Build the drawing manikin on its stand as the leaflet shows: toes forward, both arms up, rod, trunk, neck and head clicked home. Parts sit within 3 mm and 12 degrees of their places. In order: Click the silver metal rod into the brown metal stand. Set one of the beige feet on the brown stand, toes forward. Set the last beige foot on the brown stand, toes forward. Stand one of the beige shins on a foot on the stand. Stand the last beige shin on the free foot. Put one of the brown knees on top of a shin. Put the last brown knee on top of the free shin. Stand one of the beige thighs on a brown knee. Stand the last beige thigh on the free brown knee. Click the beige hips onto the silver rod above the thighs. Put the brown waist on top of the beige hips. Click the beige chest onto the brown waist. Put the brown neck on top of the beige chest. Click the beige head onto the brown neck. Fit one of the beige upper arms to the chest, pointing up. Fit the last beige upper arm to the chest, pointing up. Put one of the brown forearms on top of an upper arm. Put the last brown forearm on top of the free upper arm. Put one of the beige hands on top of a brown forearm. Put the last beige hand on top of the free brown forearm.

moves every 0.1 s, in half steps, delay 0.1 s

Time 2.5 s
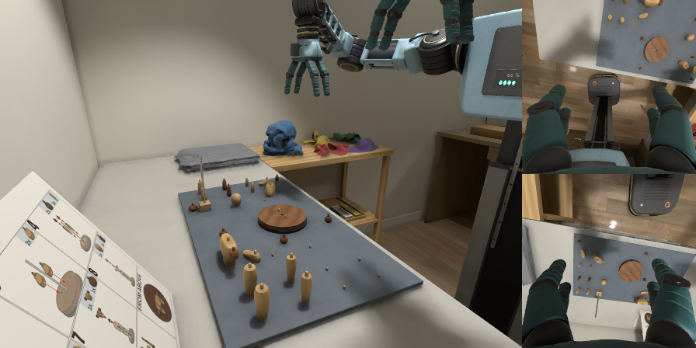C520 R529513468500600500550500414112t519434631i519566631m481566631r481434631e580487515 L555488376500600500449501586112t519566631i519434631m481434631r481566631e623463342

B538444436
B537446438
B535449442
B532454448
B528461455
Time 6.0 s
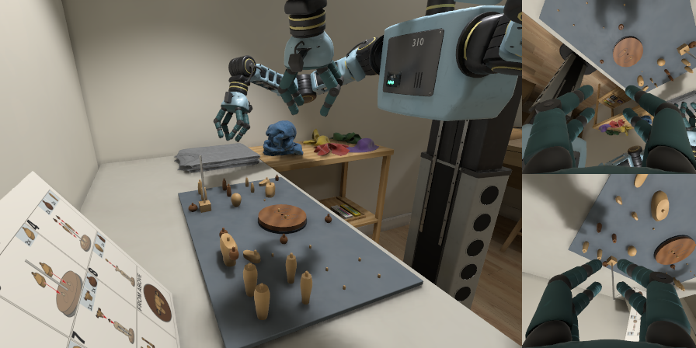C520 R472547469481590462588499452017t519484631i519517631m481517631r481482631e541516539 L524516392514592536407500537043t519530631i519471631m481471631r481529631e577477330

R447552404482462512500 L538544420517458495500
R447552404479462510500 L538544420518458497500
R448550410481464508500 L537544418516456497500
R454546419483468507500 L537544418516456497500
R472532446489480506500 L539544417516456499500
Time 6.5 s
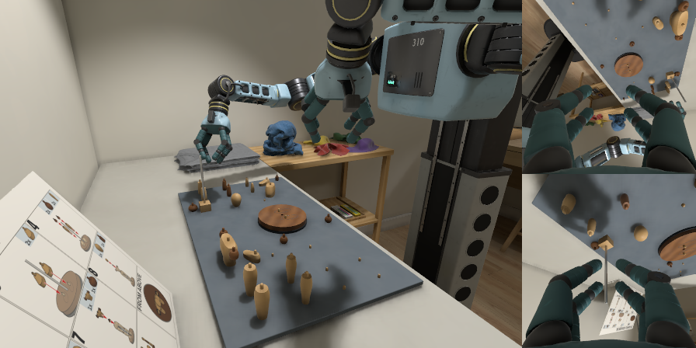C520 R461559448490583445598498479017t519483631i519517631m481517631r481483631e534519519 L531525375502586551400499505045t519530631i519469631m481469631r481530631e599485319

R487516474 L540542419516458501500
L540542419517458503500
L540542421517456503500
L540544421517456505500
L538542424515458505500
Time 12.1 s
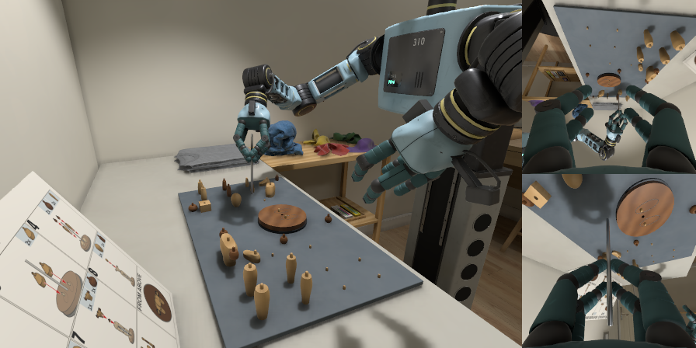C520 R494549422490581442599501485001t519491631i519508632m481506631r481494631e536525517 L543539349472574561409500458045t519530631i519469631m481469631r481530631e635489320

R587546465
R555552469i500491496m500494497r500506497
R527540479t500504498i500493497m500496498r500504498
hold
hold
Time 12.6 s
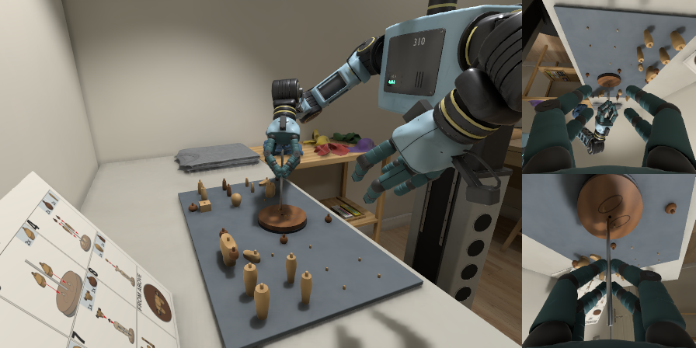C520 R511558414491581442599500485001t519491631i519508632m481506631r481494631e541531516 L543539349472575561409500458045t519530631i519469631m481469631r481530631e635489320

hold
hold
R503502504
R505506503
hold
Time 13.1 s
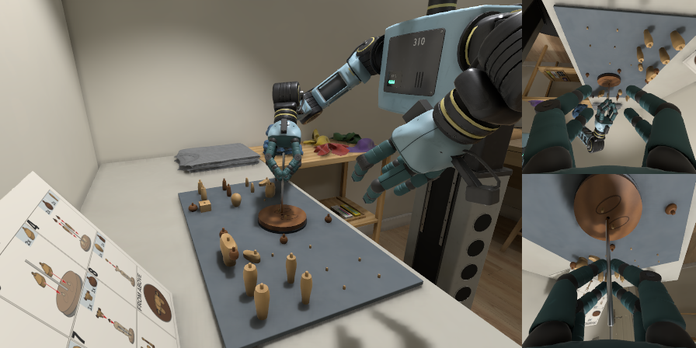C520 R511559414491581441599500486001t519491631i519508632m481506631r481494631e541532516 L543539349472575561409500458045t519530631i519469631m481469631r481530631e635489320

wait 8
R500500502
hold
R501504504
R503506504
hold
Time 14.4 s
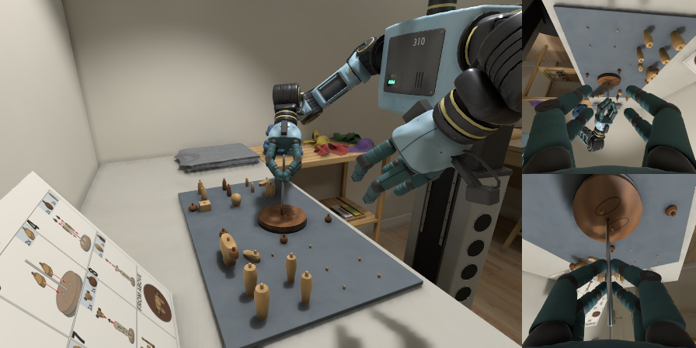C520 R511560414491581441599500486001t519491631i519508632m481506631r481494631e541532516 L543539349472575561409500458045t519530631i519469631m481469631r481530631e635489320

hold
R500502502
hold
Rt500505498i500492496m500494497r500506497
Ri500491496m500493497r500507497
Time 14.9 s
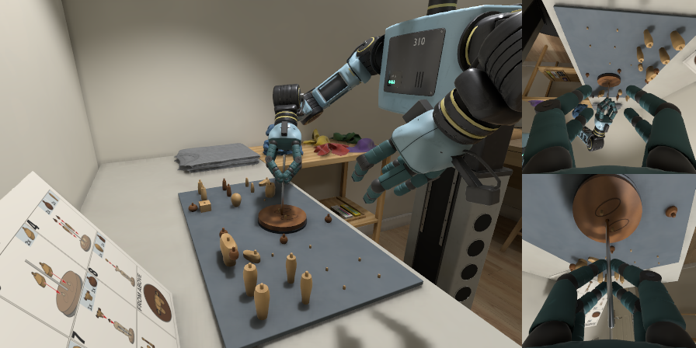C520 R511560414491581442599500486001t518491631i519508631m481506631r481494631e542532517 L543539349472575561409500458045t519530631i519469631m481469631r481530631e634489320

Rt500506498i500490496
Rm500492497r500508497
R500498502
R500492502i500489495
R500490502
Rt500504499i500492497m500495498r500505498
Ri500493497m500496498r500504498
hold
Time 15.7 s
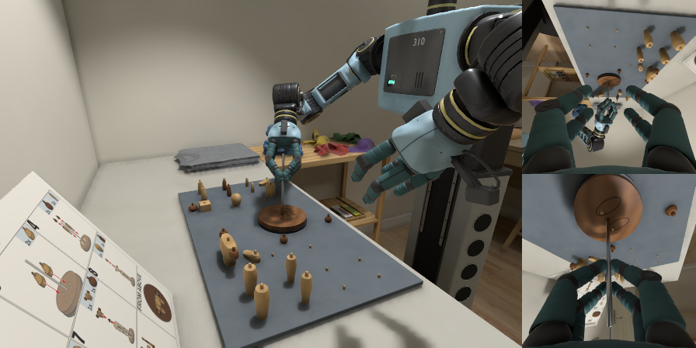C520 R511559414491581442599500486001t518491631i519508632m481506631r481494631e541532516 L543539349472575561409500458045t519530631i519469631m481469631r481530631e635489320

hold
hold
R500500502
R502502502
R502502502
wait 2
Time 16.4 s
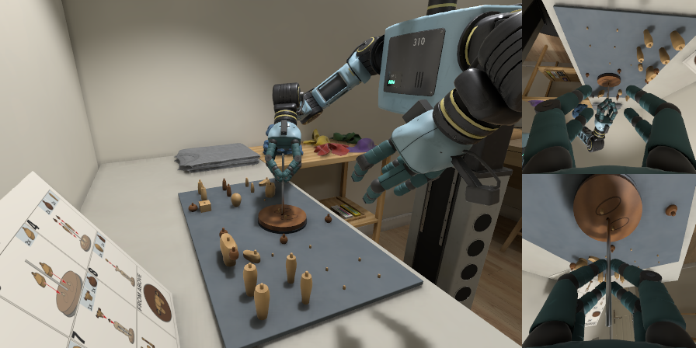C520 R511559414491581441599500486001t518491632i519508632m481506631r481494631e541532516 L543539349472575561409500458045t519530631i519469631m481469631r481530631e635489320

hold
hold
R500498502
R498498502
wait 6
R502502502
R502506502
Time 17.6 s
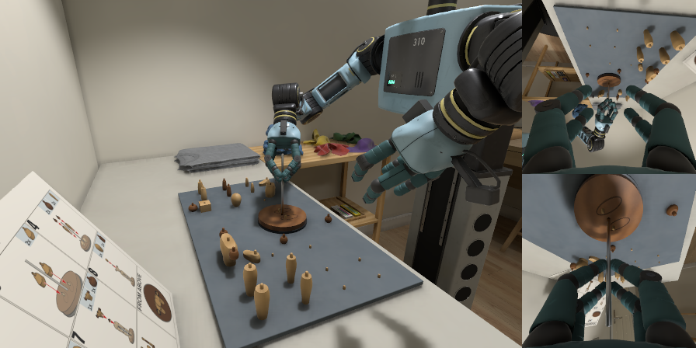C520 R511560414491581441599500486001t518491632i519508632m481506631r481494631e541532516 L543539349472575561409500458045t519530631i519469631m481469631r481530631e635489320

R502508502
hold
hold
hold
R500502500t500505497i499492496m500494497r500506497
R500506500t500507497i499489495m500492496r500508496
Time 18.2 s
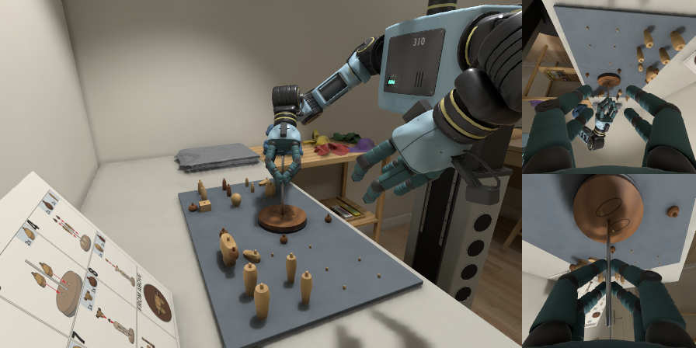C520 R511561414491581441599500486001t518491632i519508632m481506631r481494631e542532516 L543539349472575561409500458045t519530631i519469631m481469631r481530631e635489320

R500508500i499489495m500491496r500509496
R500510500i499489495
R502510502i499489495
R502508502i499489495
R502506502
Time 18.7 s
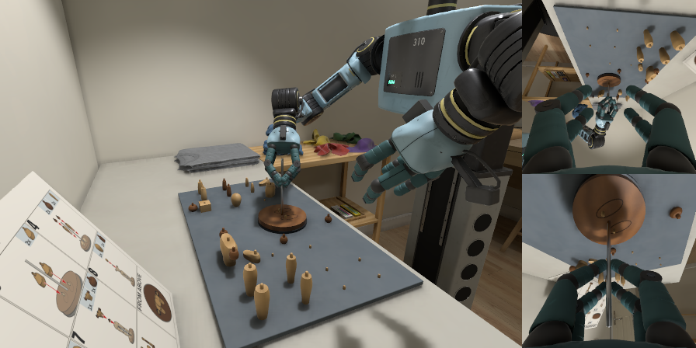C520 R511563413491581442599500486000t518492631i519508631m481506631r481494631e542533516 L543539349472575561409500458045t519530631i519469631m481469631r481530631e635489320

R502508502
Rt500508497i499487494m500489495r500511495
Rt500509496i499485493m500487494r500513494
Rt501511495i499484492m500486493r500514493
Rt501512495i499482491m500484492r500516492
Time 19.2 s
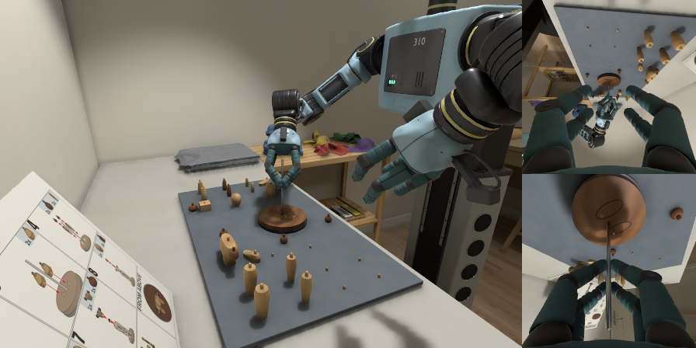C520 R511563413491581441599500486000t518492631i519508631m481506631r481494631e542533516 L543539349472575561409500458045t519530631i519469631m481469631r481530631e634489320

Rt500513494i499480489m500482490r500518490
Rt500513494i499479489m500481490r500519490
R501500504i499479489
R500496502i499479489
R500492502
hold
Rt500509496i499485493m500487493r500513493
Rt500510495i499482491m500485492r500515492
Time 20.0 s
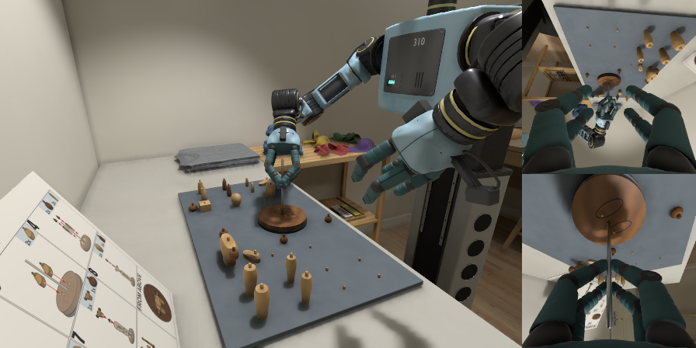C520 R511563413492581441599500486000t519493630i519507631m481505631r481495631e542533516 L543539349472575561409500458045t519530631i519469631m481469631r481530631e634489320

Ri499486493m500483491r500517491
Ri500486493m500485492r500515492
Rt500513494i500482490m500480489r500520489
R502500502t500519490i500474483m500472482r500528482
R503502504t500519489i500473482m500471481r500529481
R503504504t500519489
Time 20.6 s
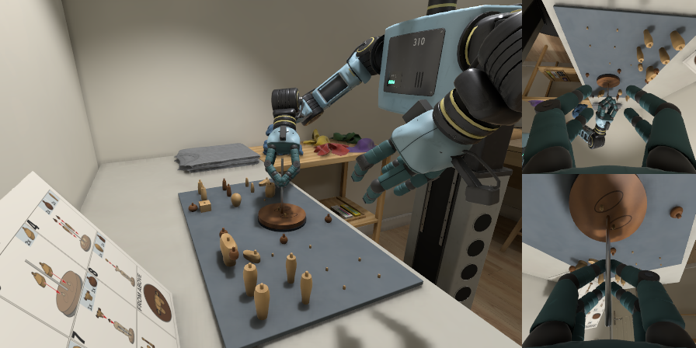C520 R511563413491581442599500486000t519494630i519504630m481505630r481495630e542533516 L543539349472575561409500458045t519530631i519469631m481469631r481530631e635489320

R503506504
R503506504
R501506504
hold
hold
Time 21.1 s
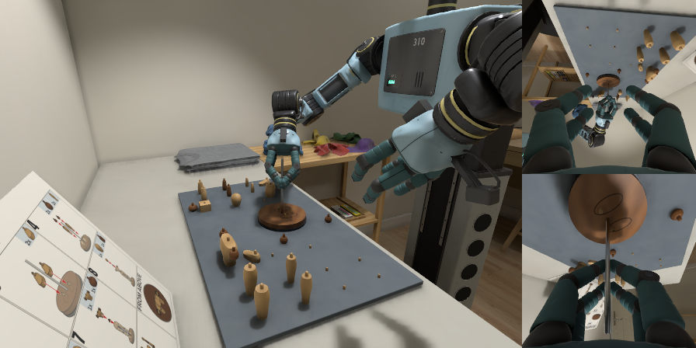C520 R511564413491581441599500486000t518494630i519504630m481505630r481495630e542533516 L543539349472575561409500458045t519530631i519469631m481469631r481530631e635489320

R502500502
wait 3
Rm500472481r500528481
Rt500512493i500482488m500481487r500519487
Rt500498499i500499498m500498497r500502497
Rt500489501i500512501m500511500r500489500
Rt500489501i500514502m500512501r500488501
hold
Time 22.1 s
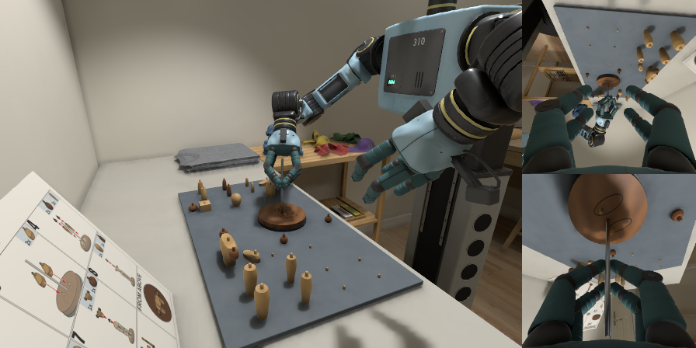C520 R511564413491581442599500486005t519488630i519509630m481510630r481490630e542533516 L543539349472575561409500458045t519530631i519469631m481469631r481530631e635489320

Rm500506501r500494501
hold
Ri500501500
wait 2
R502472502
R501444504
R501424504
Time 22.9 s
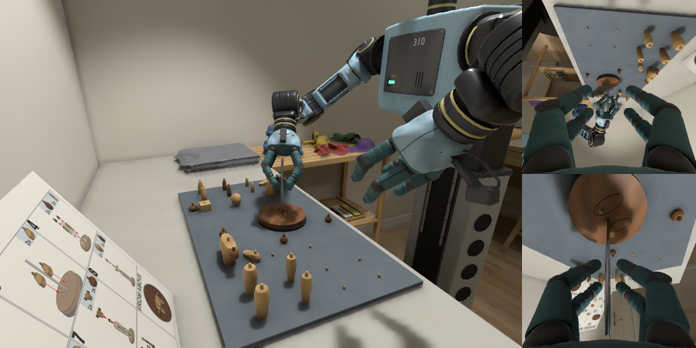C520 R511563413491581442599500486020t519482631i519518631m481518631r481482631e542533516 L543539349472575561409500458045t519530631i519469631m481469631r481530631e635489320

R501418504
R503418504
R501422506
R501444504
R501470504
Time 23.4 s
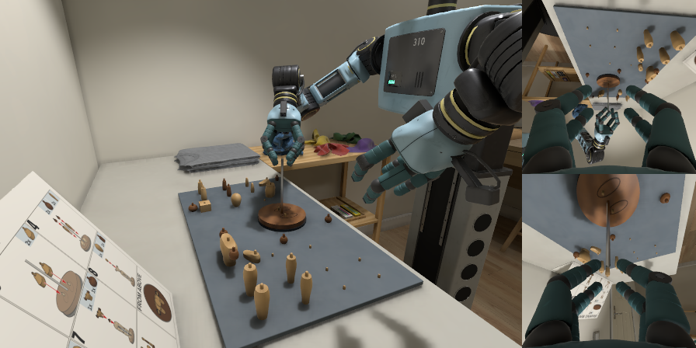C520 R511547414491581442599500486020t519482631i519518631m481518631r481482631e538528515 L543539349472575561409500458045t519530631i519469631m481469631r481530631e635489320

hold
hold
hold
Rt500504500i500495500m500495500r500505500
hold
Rt500504500i500495500m500495500r500505500
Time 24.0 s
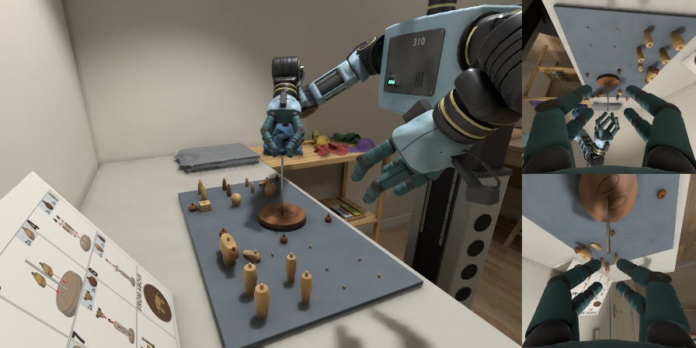C520 R511543414491581441599500486018t519483631i519517631m481517631r481483631e537526514 L543539349472575561409500458045t519530631i519469631m481469631r481530631e635489320

Rt500504500i500495500m500495500r500505500
Rt500504500i500495500m500495500r500505500
Rt500504500i500495500m500495500r500505500
Rt500505500i500495500m500495500r500505500
Rt500505500i500495500m500495500r500505500
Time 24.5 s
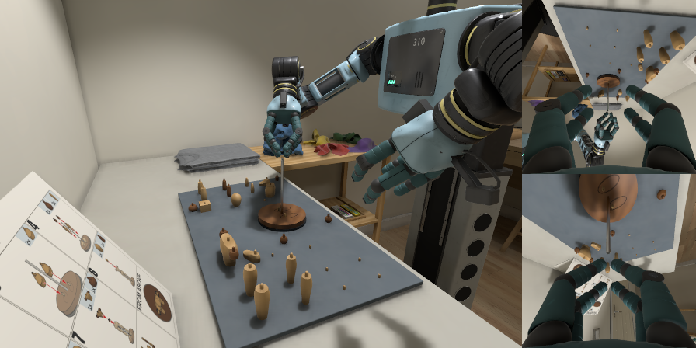C520 R511543414491581441599500486004t519490631i519510631m481509631r481491631e537526514 L543539349472575561409500458045t519530631i519469631m481469631r481530631e635489320

R502500502t500505500i500496500r500504500
R502502502t500503499i500494498m500494498r500506498
R502506502t500511494i500481490m500482490r500518490
R502508502t500520488i500469480m500470480r500530480
R503510504t500524484i500463472m500463472r500536472
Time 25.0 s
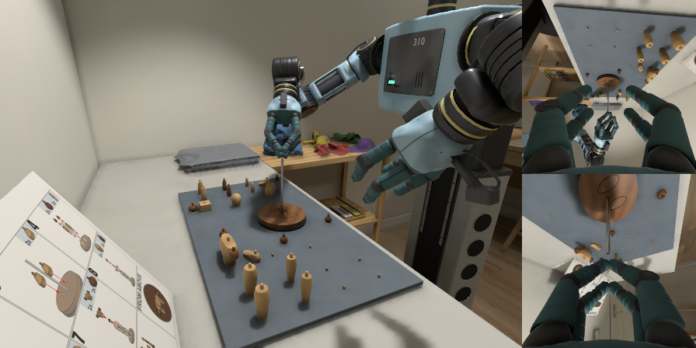C520 R511544414491581441599500486000t518494631i519506631m481506631r481494631e537527514 L543539349472575561409500458045t519530631i519469631m481469631r481530631e635489320

R503510504i500464472
R501508504
R500504502m500465473
R500502502t500523486
hold
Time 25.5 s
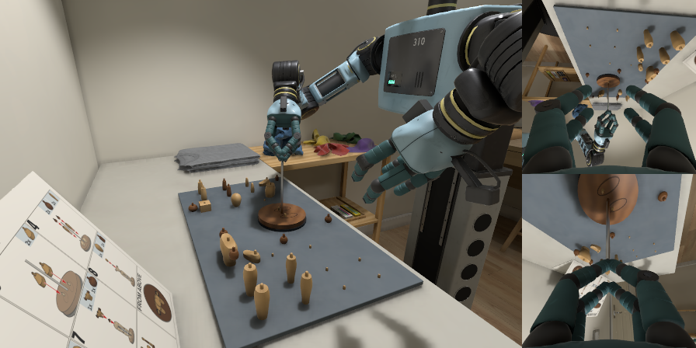C520 R511546414491581441599500486000t518496630i519505631m481504631r481495631e537527515 L543539349472575561409500458045t519530631i519469631m481469631r481530631e635489320

hold
hold
R503490504
R503480504
R502472502
R502470502
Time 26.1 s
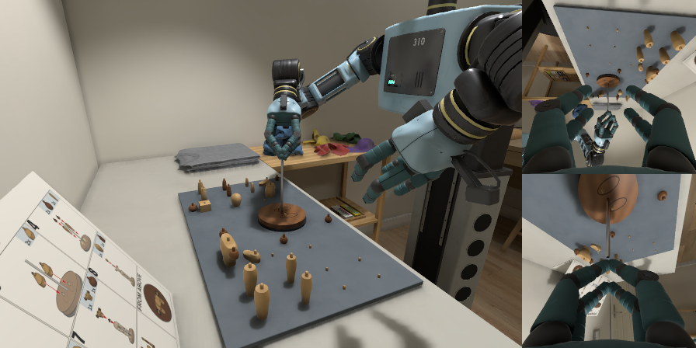C520 R511544414491581442599500486000t518496630i519505631m481504631r481495631e537527515 L543539349472575561409500458045t519530631i519469631m481469631r481530631e635489320

R502478502
hold
hold
hold
hold
R498510523502506500500
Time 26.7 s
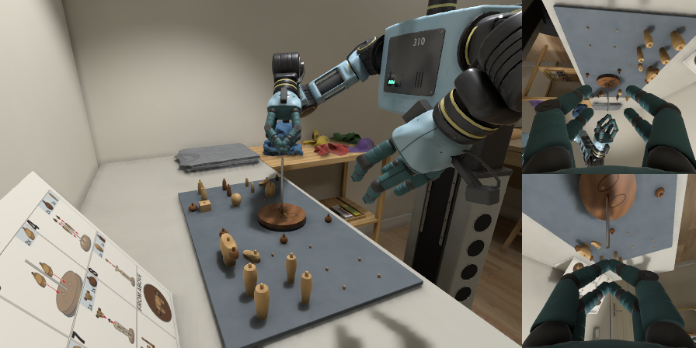C520 R511541414491581441599500486000t518496630i519505631m481504631r481495631e536526514 L543539349472575561409500458045t519530631i519469631m481469631r481530631e635489320

R494524546506514499500
R489542573510524498500
R487552590511532496500
R484558601511536496500
R483560605513536495500
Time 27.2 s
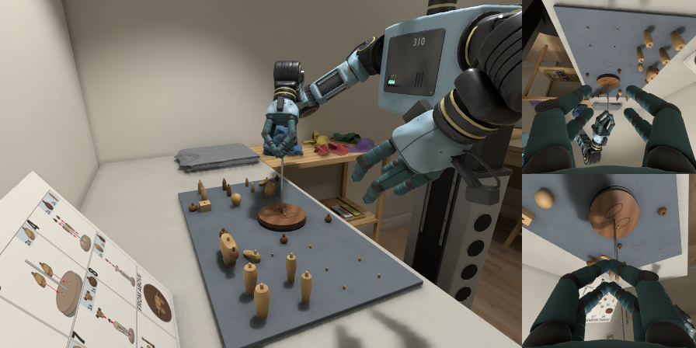C520 R509548426485584447596500471000t518496630i519505631m481504631r481495631e539527522 L543539349472574561409500458045t519530631i519469631m481469631r481530631e635489320

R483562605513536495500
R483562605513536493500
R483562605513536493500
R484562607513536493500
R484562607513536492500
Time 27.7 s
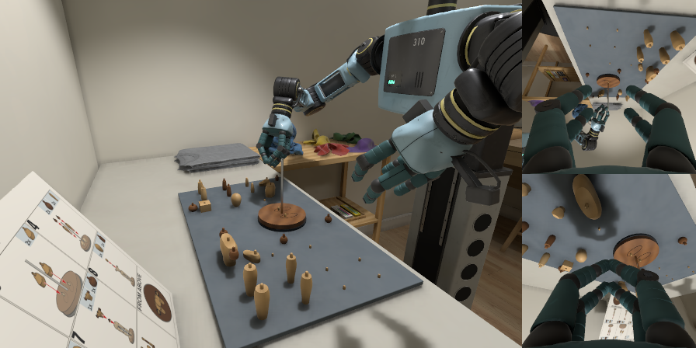C520 R505561449476589461585500447000t518496630i519505631m481504631r481495631e548527537 L543539349472574561409500458045t519530631i519469631m481469631r481530631e635489320

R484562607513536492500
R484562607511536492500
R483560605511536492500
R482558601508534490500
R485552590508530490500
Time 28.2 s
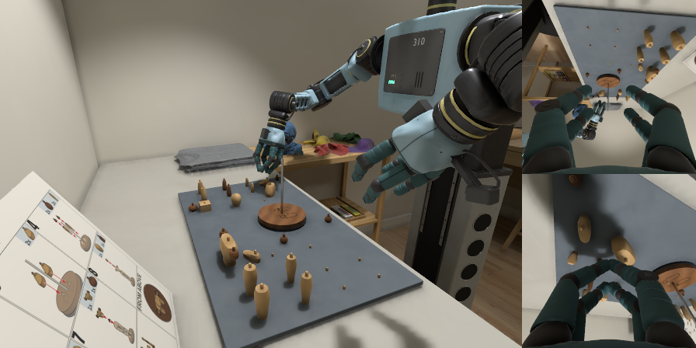C520 R501575471473593475568500426000t518496630i519505631m481504631r481495631e557524549 L543539349472574561409500458045t519530631i519469631m481469631r481530631e634489320

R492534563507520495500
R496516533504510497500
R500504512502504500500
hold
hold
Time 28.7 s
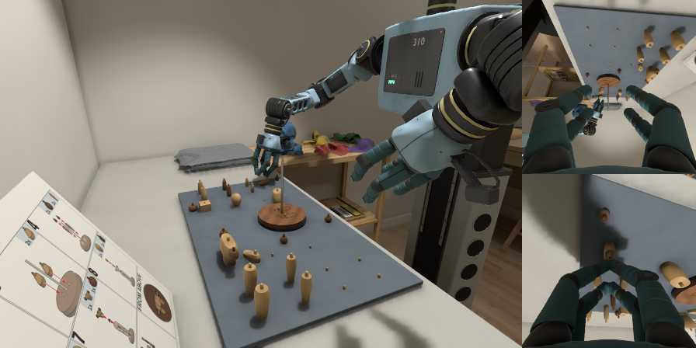C520 R499581482474595481559500419000t518496630i519505631m481504631r481495631e561522552 L543539349472575560409500458045t519530631i519469631m481469631r481530631e634489320

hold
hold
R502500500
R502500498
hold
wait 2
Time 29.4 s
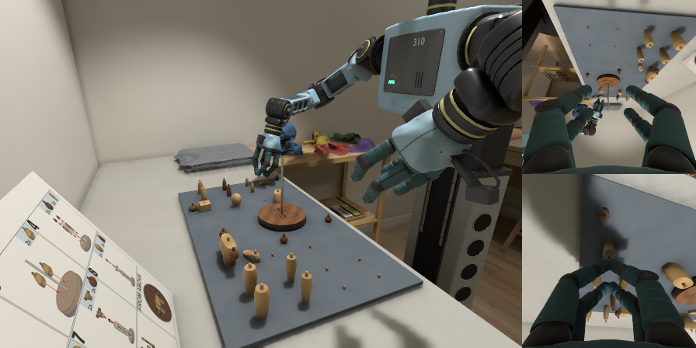C520 R499581481474595481559500419000t518496630i519505631m481504631r481495631e560523552 L543539349472575560409500458045t519530631i519469631m481469631r481530631e634489320

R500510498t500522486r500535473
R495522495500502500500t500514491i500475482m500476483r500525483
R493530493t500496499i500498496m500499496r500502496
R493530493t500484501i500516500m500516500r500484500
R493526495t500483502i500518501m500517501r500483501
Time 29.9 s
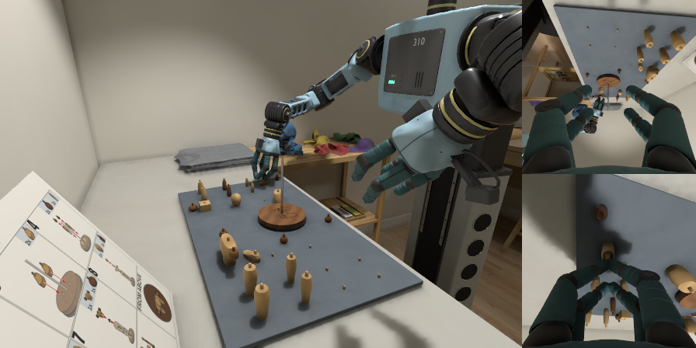C520 R498584480474595481558500419000t518493629i519505630m481506630r481494630e560525551 L543539349472575560409500458045t519530631i519469631m481469631r481530631e634489320

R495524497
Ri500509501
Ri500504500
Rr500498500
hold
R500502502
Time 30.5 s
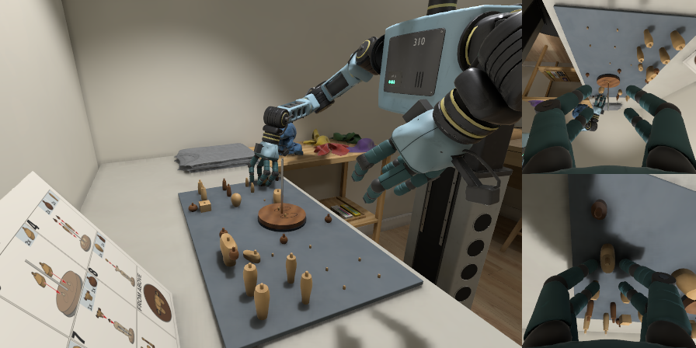C520 R497588480474595481558500419028t518478631i519522631m481522631r481477631e560527549 L543539349472575560409500458045t519530631i519469631m481469631r481530631e634489320

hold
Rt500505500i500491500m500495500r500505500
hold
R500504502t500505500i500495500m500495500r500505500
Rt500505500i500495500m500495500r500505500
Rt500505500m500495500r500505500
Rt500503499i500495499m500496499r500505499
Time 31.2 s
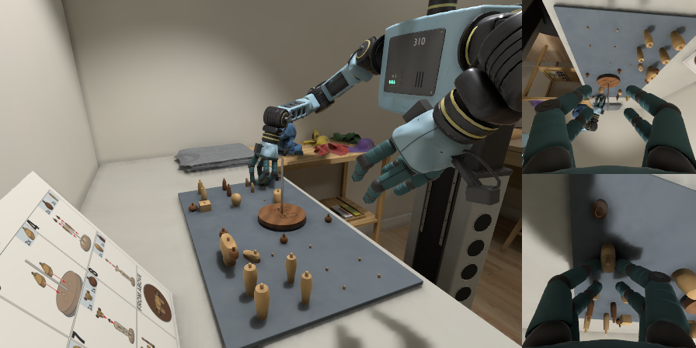C520 R497588480474595481558500419018t518483631i519516631m481517631r481483631e559527549 L543539349472575560409500458045t519530631i519469631m481469631r481530631e634489320

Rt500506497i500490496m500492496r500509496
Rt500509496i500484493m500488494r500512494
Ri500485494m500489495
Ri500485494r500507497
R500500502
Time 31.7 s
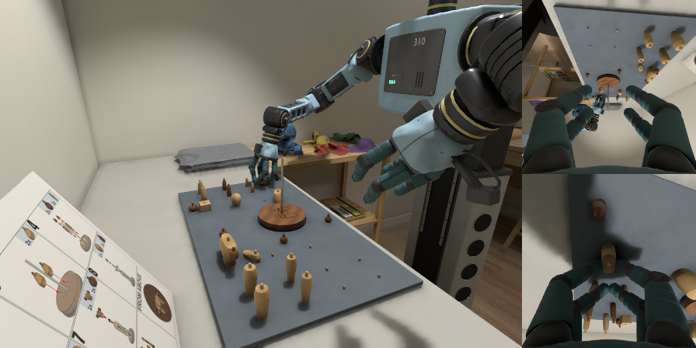C520 R497588479474595481558500418014t518485630i519515630m481506627r481493627e559527549 L543539349472575561409500458045t519530631i519469631m481469631r481530631e634489320

R502490502
R504476499500496500500
R515458485498486502500t500507498i500487496m500497500r500503500
R530446466500476500500t500504499i500492498m500501501r500498501
R545446447500466500500t500503499i500493498m500503501r500497501e483490495
R554452433500460500500t500505499i500492497m500501500r500499500
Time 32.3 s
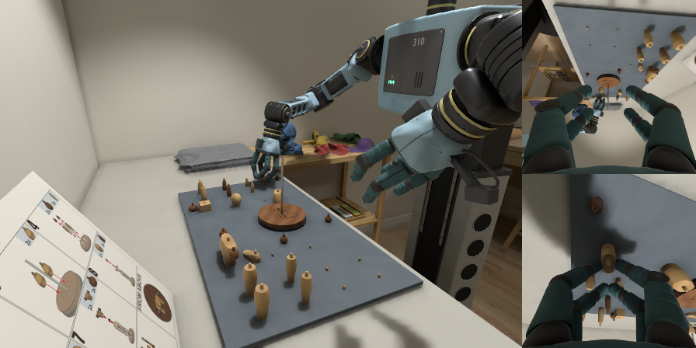C520 R499582477475595479563500422014t518485631i519515631m481507628r481493628e559525549 L543539349472575560409500458045t519530631i519469631m481469631r481530631e634489320

R561466425500458500500t500506498i500490496m500498499r500502499
R564480421500458500500t500507498i500488496m500496499r500504499
R568500420500458498500t500506498i500490496m500498499r500502499
R566516420498456500500t500504499i500493498m500502501r500498501
R563530423498456500500
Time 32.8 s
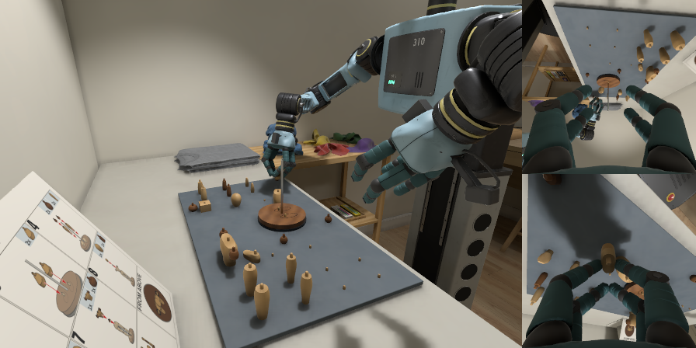C520 R511576461482595473583500444014t518485631i519515631m481507628r481493628e555527545 L543539349472575560409500458045t519530631i519469631m481469631r481530631e634489320

R555540424498458500500
R538544432500462498500t500505498i500491497m500499500r500501500
R524544443500468498500t500506498i500490496m500498499r500502499
R511534463t500507497i500488495m500496498r500504498
R505524485498490500500i500487495m500495498r500505498
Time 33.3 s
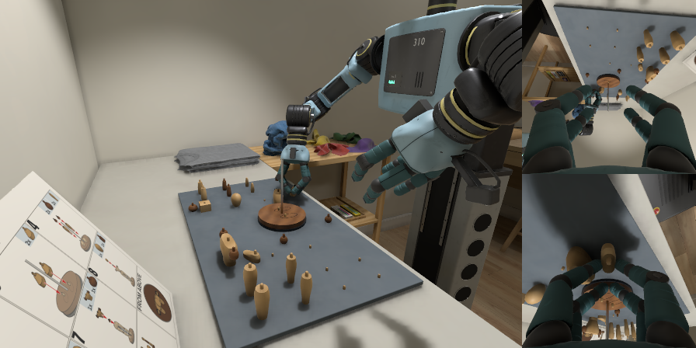C520 R521584445491595469596500471014t518485631i519515631m481508629r481492629e552534534 L543539349472575560409500458045t519530631i519469631m481469631r481530631e634489320

R502514498t500508497i500486494m500495498r500505498
R501510504t500505499i500490497m500499500r500501500
R500506502t500503499i500493497m500503501r500497501
hold
R502502502t500504499m500501500r500499500
